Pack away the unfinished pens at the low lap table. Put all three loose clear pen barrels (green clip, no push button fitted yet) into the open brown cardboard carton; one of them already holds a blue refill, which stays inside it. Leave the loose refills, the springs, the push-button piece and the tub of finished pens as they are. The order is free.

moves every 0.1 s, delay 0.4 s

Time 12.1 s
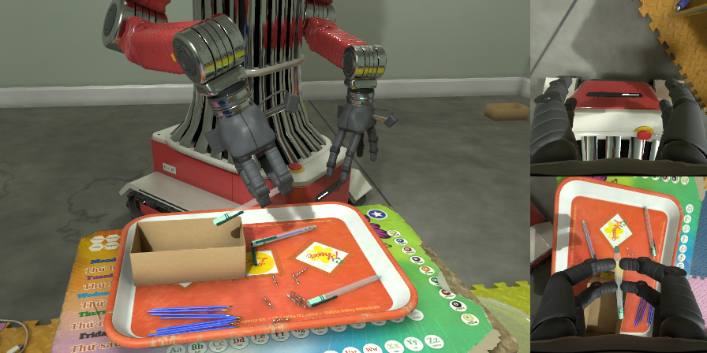C525 R498580408542590505528491405003t518490630i518509630m482509630r482491630e435530478 L551609500499600501439500421126t518574647i518426647m482426647r482574647e531538578

R470505504505505490500
R481507503503503494500
R490504502
R497501501
hold
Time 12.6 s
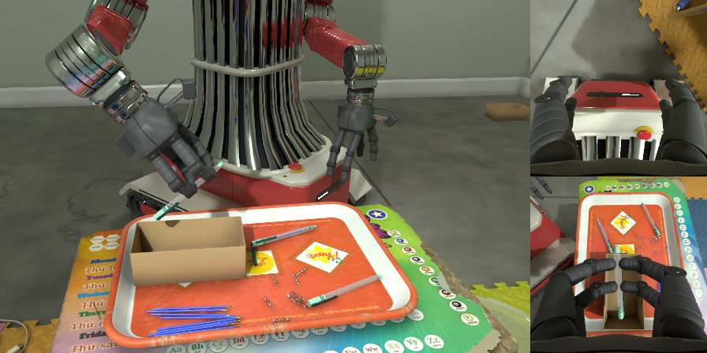C525 R475578410565576510516499401003t518490630i518508630m482509630r482491630e428526485 L552609500499600501439500421126t518574647i518426647m482426647r482574647e531537578

hold
R500507499
R500516498
R500524499
R500527500
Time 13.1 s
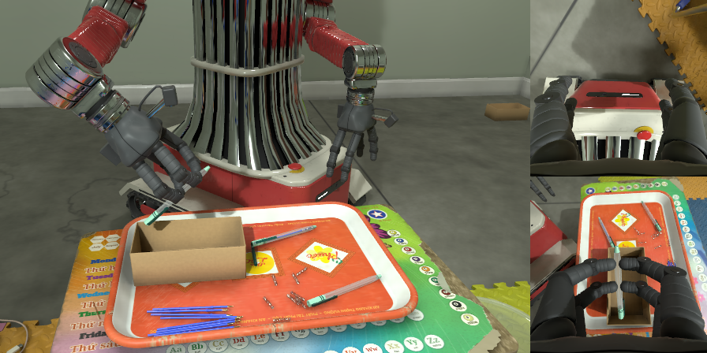C525 R473579410566574510515500401003t518490630i518508630m482509630r482491630e427526486 L552609500499600501439500421126t518574647i518426647m482426647r482574647e531537578

R500524500
R500517500
R500508500
R500502500
hold
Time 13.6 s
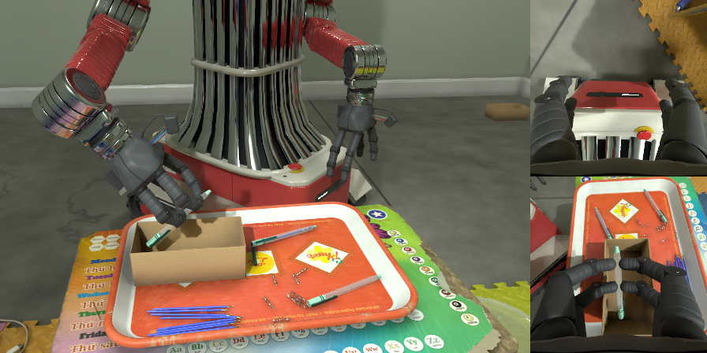C525 R473592410566574510515500401003t518490630i518508630m482509630r482491630e430527483 L552609500499600501439500421126t518574647i518426647m482426647r482574647e531537578

hold
Rt500502499i500497498m500496498r500504498
R499499501t500499500i500499500m500499500r500501500
R499497501i500501500m500501500r500499500
R501494500t500499500
R505491498500499501500t500499500i500502500m500502500r500499500
R511491496499499503500t500498500i500502500m500502500r500498500
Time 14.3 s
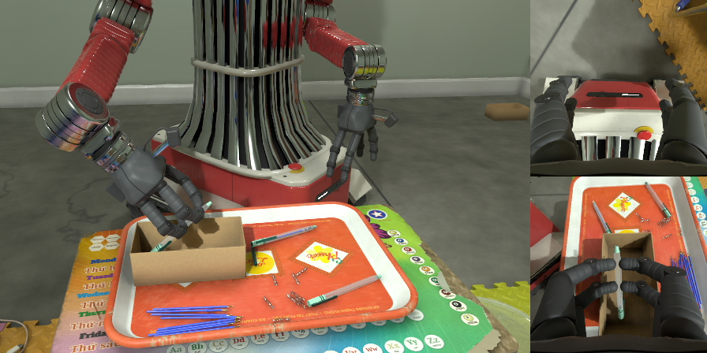C525 R473594409566574510515500401003t518490630i518508630m482509630r482491630e431528483 L552609500499600501439500421126t518574647i518426647m482426647r482574647e531537578

R520493494497497506500t500495500i500506500m500505500r500495500
R531495492496496509500t500494500i500508500m500507500r500493500
R542497489495494512500r500494500e516508488
R549500487493493514500
R552502486493492516500r500498500
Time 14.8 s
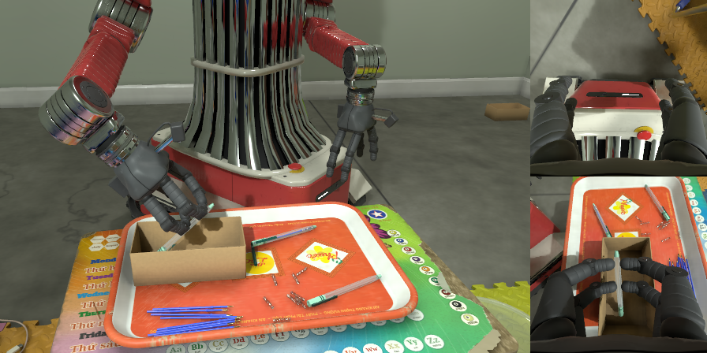C525 R476592409564576510516499401007t518487630i518510630m482511630r482489630e431528482 L552609500499600501439500421126t518574647i518426647m482426647r482574647e531537578

R553502485493492517500m500501500
R554505485493492517500
R554508486492492516500
R554511485492492516500e546505471
R552511485493492516500
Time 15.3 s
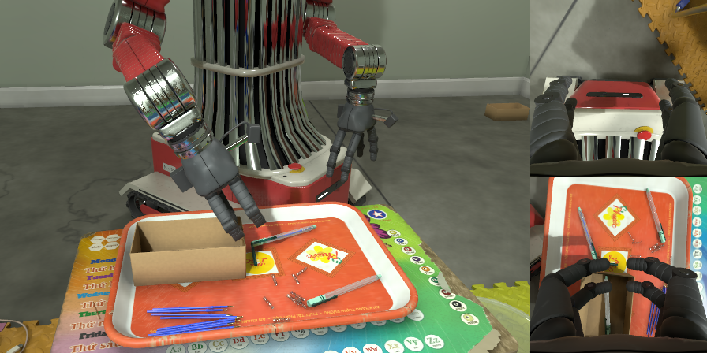C525 R500593403542591507529494405020t518482630i518518630m482518630r482482630e443532472 L552609500499600501439500421126t518574647i518426647m482426647r482574647e531537578

R544510487494494513500
R536509490495495510500
R526507494497496507500
R518504496498498504500
R508502499499499502500
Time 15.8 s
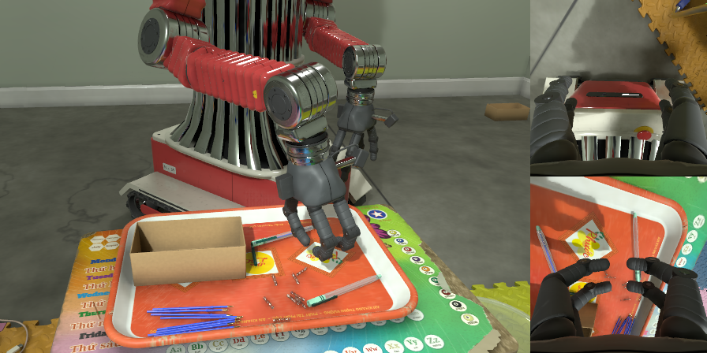C525 R527599396513599497545492411020t518482630i518518630m482518631r482482630e466534457 L552609500499600501439500421126t518574647i518426647m482426647r482574647e531537578

hold
R500498500
hold
R500499500
R500504499
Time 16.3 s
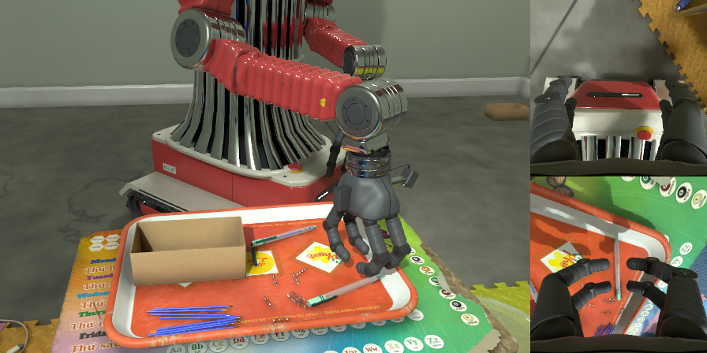C525 R537603394504600493550492414020t518482630i518518630m482518631r482482630e476533454 L552609500499600501439500421126t518574647i518426647m482426647r482574647e531537578

R500510499
R499514499499501500500
R498515499
R498513499
R499510499t500502500i500499500m500498500r500501500
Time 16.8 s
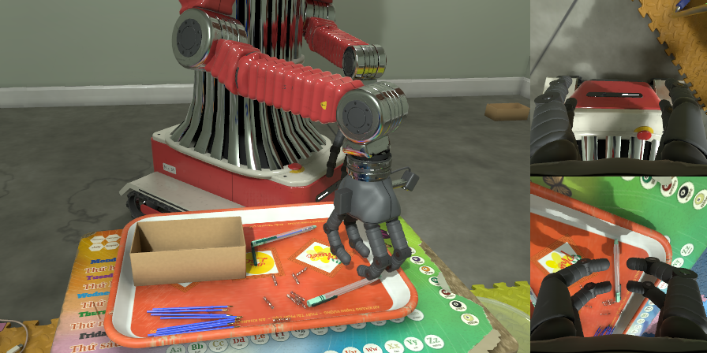C525 R537606393504600493550492414020t518482630i518518630m482518631r482482630e476533453 L552609500499600501439500421126t518574647i518426647m482426647r482574647e531537578

R500507500t500505500i500495500m500495500r500504500
R500504500
Rm500495500r500504500
Rt500503501i500495500m500495500r500504500
R500498501i500495500m500495500r500504500
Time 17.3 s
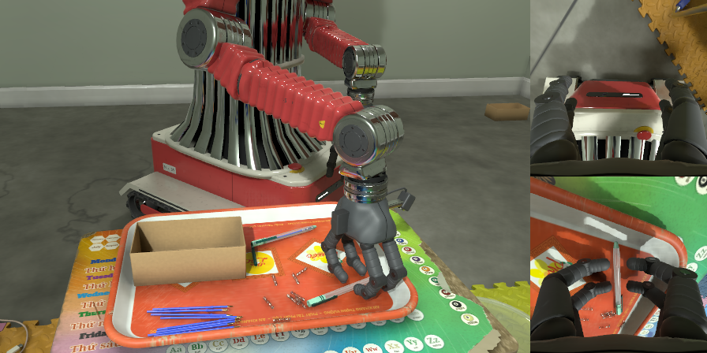C525 R537613393504600493549492413017t518484630i518517630m482517631r482483630e478532453 L552609500499600501439500421126t518574647i518426647m482426647r482574647e531537578

Rt500503500m500495500r500504500
Rt500503500i500495500m500495500r500504500
Rt500500499i500499499m500499499r500501499
Rt500501498i500496497m500496497r500504497
R499495500t500502498i500495497m500495496r500505497
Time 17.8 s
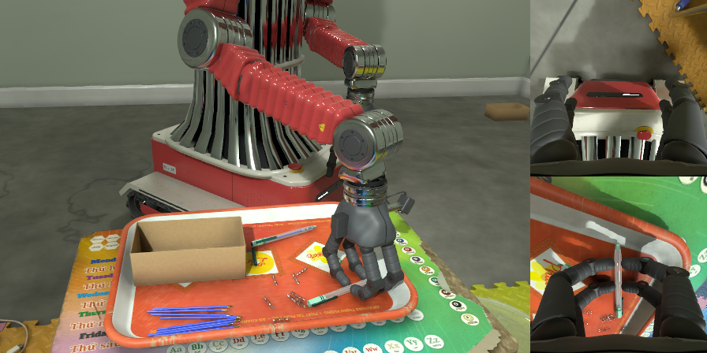C525 R537613393504600492549491413005t518489631i518510631m482510631r482489630e478532453 L552609500499600501439500421126t518574647i518426647m482426647r482574647e531537578

R498490501i500496498
R494483501500500499500m500496498
R488477502501500499500i500496498m500495498
R479470503502502497500t500503498i500495497m500494497r500506497
R472467505503503493500i500494496r500507496
R463466506504505489500t500504498m500493496
